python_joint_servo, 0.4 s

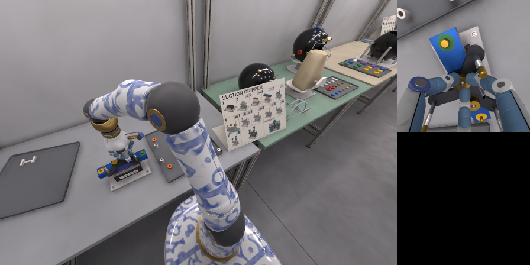R joints -10 23 19 96 -8 62 -97, 477 200 118, -1 0 -100, -63 77 1, 11, tips 0 -15 145, 10 6 145, -11 9 146. Torso joints 513. Base. Head -30 47. Camera 9 111 657, 59 -34 -73, -50 -87 0
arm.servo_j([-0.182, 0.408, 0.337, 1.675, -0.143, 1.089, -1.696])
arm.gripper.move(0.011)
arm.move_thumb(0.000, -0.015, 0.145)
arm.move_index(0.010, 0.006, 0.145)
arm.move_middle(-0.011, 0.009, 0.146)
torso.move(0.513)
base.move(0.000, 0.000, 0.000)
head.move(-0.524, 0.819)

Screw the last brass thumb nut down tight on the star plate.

arm.servo_j([-0.240, 0.400, 0.262, 1.677, -0.113, 1.082, -1.326])
arm.gripper.move(0.000)
arm.move_thumb(0.000, -0.008, 0.141)
arm.move_index(-0.002, -0.001, 0.138)
arm.move_middle(0.001, 0.000, 0.138)
